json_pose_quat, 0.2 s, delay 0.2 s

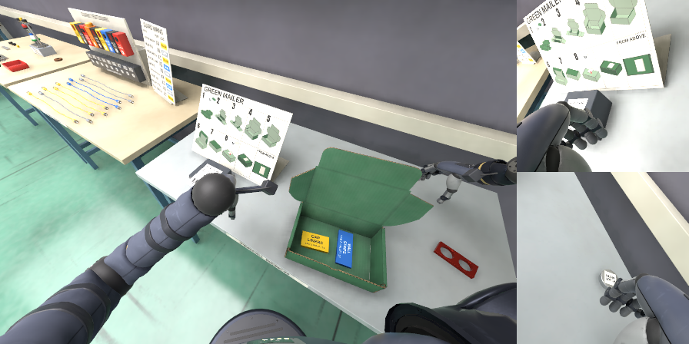R 410 -634 116, -1 2 -100, 100 -5 -1, 76, tips 15 1 125, 21 92 125, 4 92 125, -12 93 121, -27 94 107. L 439 8 154, 0 0 -100, -100 3 0, 62, tips 15 -8 124, 21 -85 126, 4 -85 125, -13 -86 122, -28 -88 109. Base. Head -10 48. Camera 128 -14 624, 66 -12 -74, -17 -98 0
{"right": {"position": [0.410, -0.634, 0.116], "rotation": [0.010, -0.723, -0.691, -0.004], "gripper": 0.076, "thumb": [0.015, 0.001, 0.125], "index": [0.021, 0.092, 0.125], "middle": [0.004, 0.092, 0.125], "ring": [-0.012, 0.093, 0.121], "little": [-0.027, 0.094, 0.107]}, "left": {"position": [0.439, 0.008, 0.154], "rotation": [0.001, 0.697, -0.717, 0.003], "gripper": 0.062, "thumb": [0.015, -0.008, 0.124], "index": [0.021, -0.085, 0.126], "middle": [0.004, -0.085, 0.125], "ring": [-0.013, -0.086, 0.122], "little": [-0.028, -0.088, 0.109]}, "base": [0.000, 0.000, 0.000], "head": [-0.174, 0.839]}

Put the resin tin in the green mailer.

{"right": {"position": [0.497, -0.651, 0.110], "rotation": [0.008, -0.802, -0.597, -0.010], "index": [0.021, 0.093, 0.126], "middle": [0.004, 0.093, 0.125], "little": [-0.028, 0.094, 0.107]}, "left": {"rotation": [0.001, 0.697, -0.717, 0.002], "middle": [0.004, -0.086, 0.125], "little": [-0.028, -0.087, 0.109]}, "head": [-0.173, 0.838]}
